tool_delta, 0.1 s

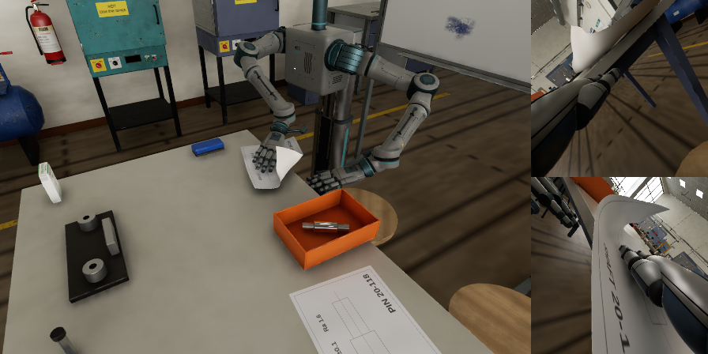R 15 657 951, -18 94 -28, -26 -32 -91, 26, tips 55 104 74, 27 140 92, 4 150 97, -17 142 93, -40 120 81. L 214 698 863, -35 94 -3, 93 35 11, 26, tips 56 -104 74, 27 -141 91, 4 -149 97, -18 -142 92, -40 -120 81. Camera 1492, -1 59 81, 100 2 0

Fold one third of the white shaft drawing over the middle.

R494497506502504490485t500500500i501493507m499497504r500500500 L499500501500500500499t500500500i500500500m499500500r500500500l500501500
